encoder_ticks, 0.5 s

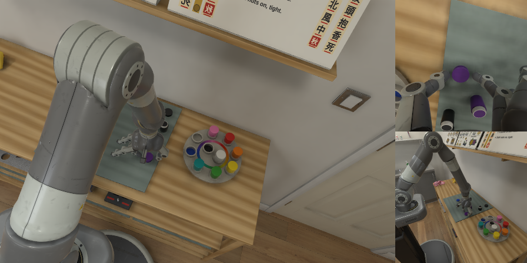R joints 8 37 4 121 -13 26 -105, 506 -34 31, 0 0 -100, -17 99 0, 51, tips 0 -39 175, 30 124 157, 0 36 178, -30 121 160. Torso joints 804. Base. Camera 85 -201 926, 57 1 -82, 29 -94 19
2137,2465,2092,3428,1901,2340,855,51,0,-39,175,30,124,157,0,36,178,-30,121,160,804,0,0,2048

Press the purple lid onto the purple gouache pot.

2135,2465,2091,3428,1901,2339,856,39,0,-32,175,30,124,157,0,30,178,-30,124,157,804,0,0,2048
